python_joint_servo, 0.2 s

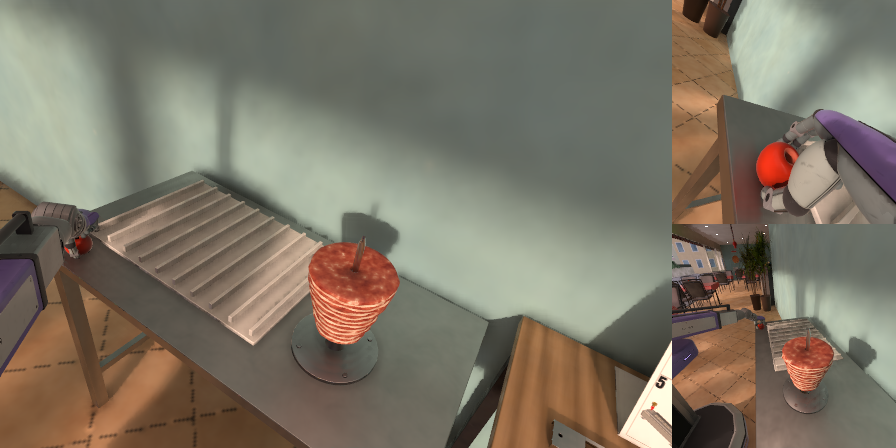R joints -61 80 94 8 -32 -10, 371 640 28, 8 19 -98, 40 90 21, 53, tips 15 12 122, 24 79 123, 6 80 123, -8 28 67, -17 30 59. Torso joints 581. Base. Camera 232 -296 725, 63 54 -56, 72 -67 17
arm.servo_j([-1.064, 1.399, 0.094, 0.135, -0.550, -0.174])
arm.gripper.move(0.053)
arm.move_thumb(0.015, 0.012, 0.122)
arm.move_index(0.024, 0.079, 0.123)
arm.move_middle(0.006, 0.080, 0.123)
arm.move_ring(-0.008, 0.028, 0.067)
arm.move_little(-0.017, 0.030, 0.059)
torso.move(0.581)
base.move(0.000, 0.000, 0.000)

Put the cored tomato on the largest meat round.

arm.servo_j([-1.065, 1.402, 0.094, 0.133, -0.552, -0.172])
arm.gripper.move(0.038)
arm.move_thumb(0.016, 0.031, 0.119)
arm.move_index(0.023, 0.068, 0.122)
arm.move_middle(0.006, 0.069, 0.121)
arm.move_ring(-0.008, 0.028, 0.064)
arm.move_little(-0.016, 0.030, 0.058)
